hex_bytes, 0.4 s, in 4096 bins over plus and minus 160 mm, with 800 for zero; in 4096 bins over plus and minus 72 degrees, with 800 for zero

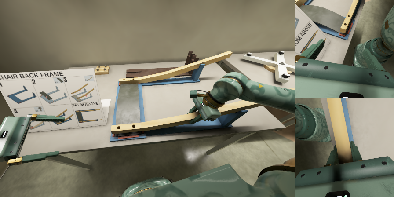R 207 417 240, -32 95 -3, -11 0 99, 30. L -311 339 129, 74 61 30, 30 11 -95, 110. Base. Head -14 49. Camera 511, 0 75 66, 100 0 0

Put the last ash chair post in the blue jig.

7E68008537FB7E8801D1E800800800800800800000800800800800800
